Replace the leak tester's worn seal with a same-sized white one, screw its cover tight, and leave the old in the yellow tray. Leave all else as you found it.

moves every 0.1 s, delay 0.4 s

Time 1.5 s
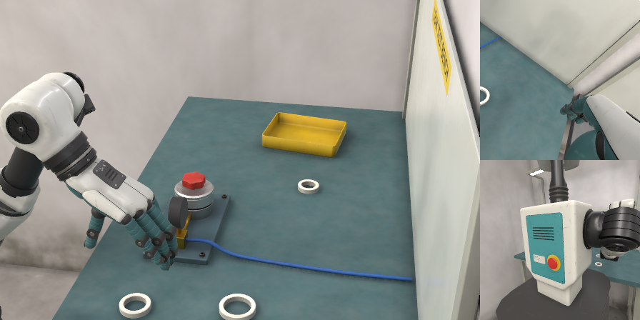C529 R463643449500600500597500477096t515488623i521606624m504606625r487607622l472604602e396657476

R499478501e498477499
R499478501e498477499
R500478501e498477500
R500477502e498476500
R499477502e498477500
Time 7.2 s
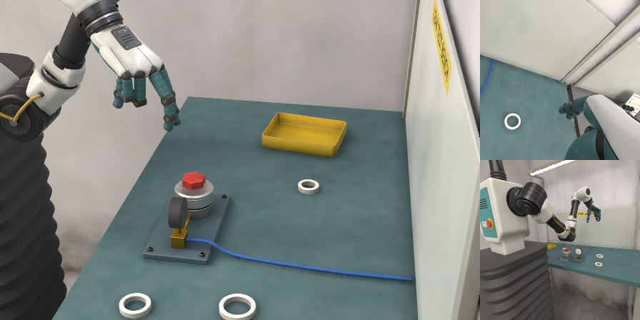C529 R464618506500600500579500439096t515488623i524605624m506606625r490540566l478539560e405633544

B500555500
B499551500
B499545500
B499540500
B500533500
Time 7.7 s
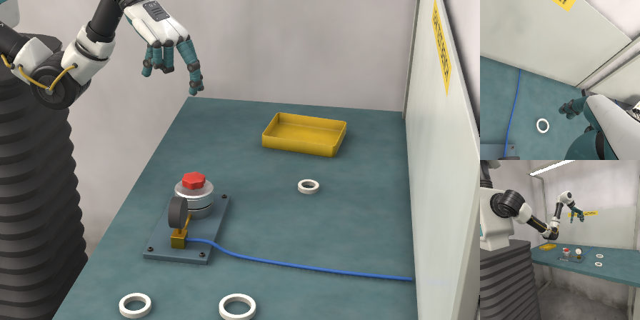C529 R471618540500600499579499439096t515488623i524605624m506606625r490540566l478539560e412633577

B500526500
B500520500
B500513500
hold
hold
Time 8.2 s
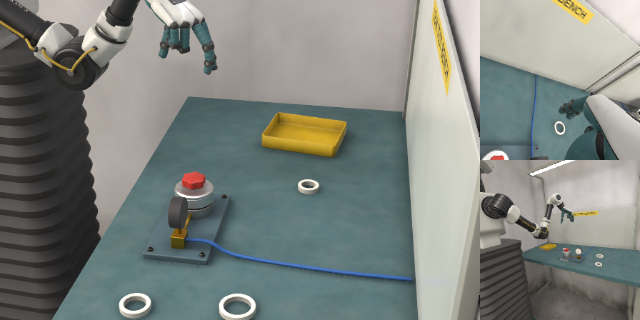C529 R476618563500600499579499439096t515488623i524605624m506606625r490540566l478539560e417633599

hold
hold
hold
hold
hold
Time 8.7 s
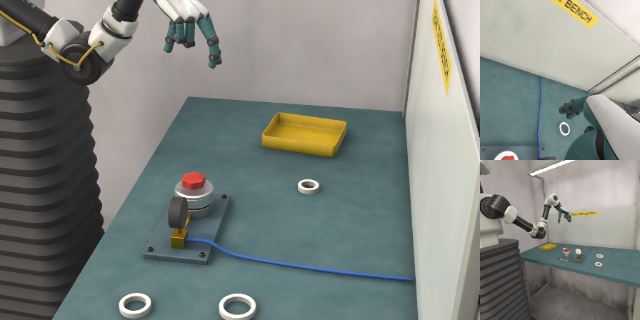C529 R477618568500600499579499439096t515488623i524605624m506606625r490540566l478539560e418633605

hold
hold
R499518500
R499537501
R498550501
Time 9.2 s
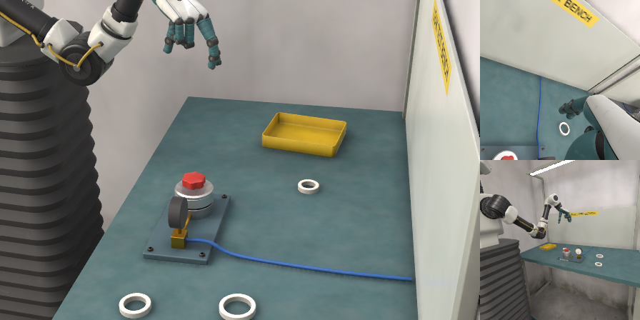C529 R477618568500600499579500439096t515488623i524605624m506606625r490540566l478539560e419633605

R498551501
R498551501500500500500
R498551501
R499547500
R499539500
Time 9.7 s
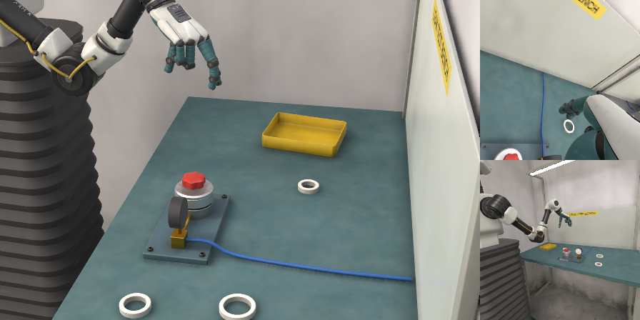C529 R477631567500600500579500439096t515488623i524605624m506606625r490540566l478539560e412641606

R499522501
hold
R499499502
hold
hold
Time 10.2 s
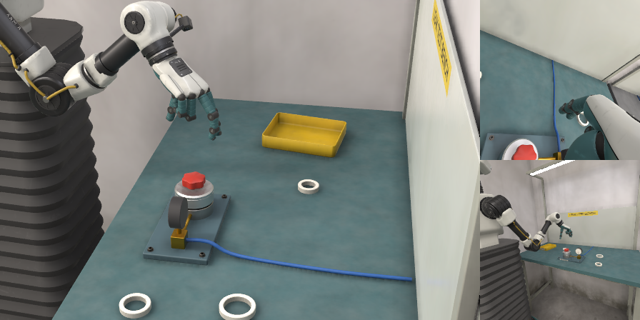C529 R477656567500600500579500439096t515488623i524605624m506606625r490540566l478539560e399653609

hold
R499497501
R499496502
hold
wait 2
R499506501500508500500t500508501i500489501m500492500
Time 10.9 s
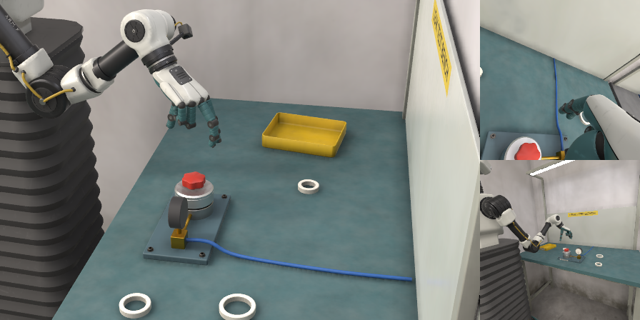C529 R476658567500600500579500439096t515488623i524605624m506606625r490540566l478539560e397654609

R499514501500516500500t500512501i500485501m500488500
R499519502500519500500t500513501i500487500m500488500
R499517502500519500500t500512500i500489500m500488500
R499518501500520500500t500511500i500495500m500488500
R499518501500520500500t500506500i500495500m500495500
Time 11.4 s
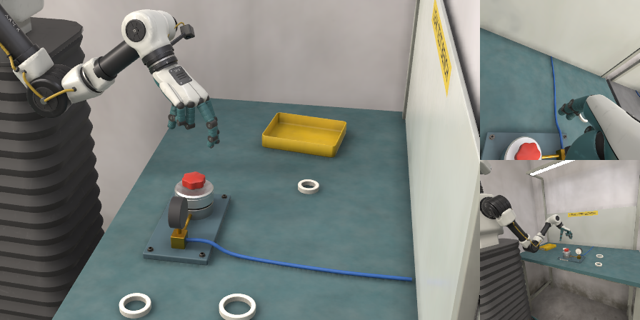C529 R476660567500600500574500433093t515492624i524599626m506602625r490540566l478539560e398654610

R499518501500520500500t500504500i500497500m500495500
R499518501499519500500t500509500i500495500m500497500r500501499l501501499
R500521501499519500500t500502500i500499500m500498500r500501500l501500500
R500524501500518500500t500510499i499495499m500495499r500500499l500500499
R500524501500516500500t500497500i500501500m501500500r500500501l500500501
